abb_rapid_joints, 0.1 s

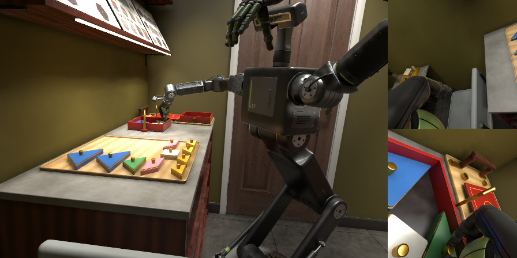R joints 99 101 -109 88 48 -75 69, 278 -730 904, -20 -8 -98, 24 -97 3, 1, tips 15 36 124, 16 59 125, 7 45 63, -10 43 56, -22 42 51. L joints 7 130 38 113 122 -78 43, 341 253 1276, 0 0 -100, -100 0 0, 96, tips 15 12 123, 21 -106 124, 4 -106 125, -13 -107 122, -28 -104 102. Torso joints 402. Base. Camera 705 789 1196, -38 -90 -22, -93 38 4
T_ROB_R: MoveAbsJ [99.3,100.6,-109.1,87.7,47.7,-75.4,68.9], vmax, fine, tool0;
T_ROB_R: g_MoveTo 1.2;
T_ROB_R: Set_thumb [15.1,35.6,124.0];
T_ROB_R: Set_index [15.8,58.7,124.8];
T_ROB_R: Set_middle [6.7,44.8,62.6];
T_ROB_R: Set_ring [-9.8,42.8,55.7];
T_ROB_R: Set_little [-21.7,41.9,51.0];
T_ROB_L: MoveAbsJ [7.1,130.3,38.2,112.8,122.3,-78.3,42.8], vmax, fine, tool0;
T_ROB_L: g_MoveTo 96.0;
T_ROB_L: Set_thumb [15.0,12.0,123.1];
T_ROB_L: Set_index [21.1,-105.7,124.2];
T_ROB_L: Set_middle [4.0,-106.2,125.3];
T_ROB_L: Set_ring [-12.6,-106.9,121.5];
T_ROB_L: Set_little [-28.2,-104.4,102.2];
Set_torso [402.2];
Set_base [0.0,0.0,0.0];

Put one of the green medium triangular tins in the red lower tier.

T_ROB_R: MoveAbsJ [99.2,100.7,-109.1,87.8,47.6,-75.4,69.0], vmax, fine, tool0;
T_ROB_R: g_MoveTo 5.1;
T_ROB_R: Set_thumb [15.0,32.3,124.1];
T_ROB_R: Set_index [15.7,61.6,125.0];
T_ROB_R: Set_middle [6.7,45.0,63.4];
T_ROB_R: Set_ring [-9.9,43.0,55.3];
T_ROB_R: Set_little [-21.3,42.0,51.2];
